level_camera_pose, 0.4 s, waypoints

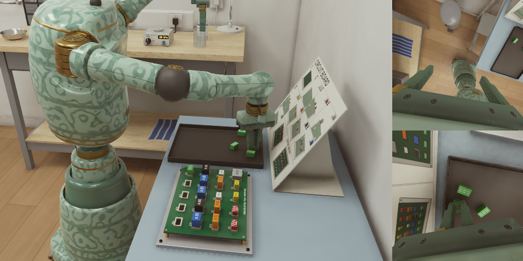R 187 627 1051, 0 100 0, -97 0 -26, 14. L 27 337 1475, 0 100 0, -4 0 -100, 110. Base. Camera 654, 0 48 88, 100 0 0
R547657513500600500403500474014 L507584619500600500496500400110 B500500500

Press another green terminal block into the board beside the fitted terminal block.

R547654513500600500403500474000
